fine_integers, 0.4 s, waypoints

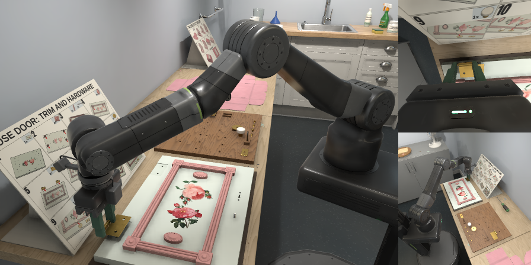R 451 608 34, 0 0 -100, 35 -94 0, 36. Base. Camera -24 922 545, 51 -73 -46, -82 -57 0
45143,60801,3438,30873,5617,4,3590,0,0,0

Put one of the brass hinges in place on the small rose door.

45149,60944,2813,30923,5634,24,2641,21,-11,-3
